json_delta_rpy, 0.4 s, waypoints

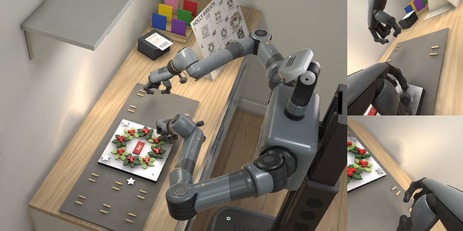R 574 -213 99, 0 0 -100, 98 20 0, 16, tips 17 24 108, 26 68 109, 6 44 74, -13 40 66. L 479 -47 34, 2 0 -100, -71 70 -2, 5, tips 17 -30 108, 25 -59 109, 6 -45 63, -14 -43 56. Base. Camera 241 1154 1486, 12 -67 -73, -96 -26 7

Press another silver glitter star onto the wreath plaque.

{"right": {"position": {"x": 0.1, "y": -0.5, "z": 0.6}, "thumb": {"thumb_x": 0.0, "thumb_y": -0.5, "thumb_z": -0.4}, "index": {"index_x": 0.2, "index_y": 0.0, "index_z": 0.0}, "middle": {"middle_x": 0.0, "middle_y": 0.0, "middle_z": -0.3}, "ring": {"ring_x": -0.1, "ring_y": 0.3, "ring_z": -0.3}}, "left": {"position": {"x": 0.0, "y": 0.0, "z": -2.0}, "rotation": {"roll": -0.1, "pitch": 0.3, "yaw": -0.2}, "grip": 0.00, "thumb": {"thumb_x": 2.0, "thumb_y": -3.0, "thumb_z": -1.0}, "index": {"index_x": 0.0, "index_y": 4.0, "index_z": -2.0}, "middle": {"middle_x": 0.0, "middle_y": 0.0, "middle_z": 3.1}, "ring": {"ring_x": 0.0, "ring_y": 0.0, "ring_z": 2.0}}}
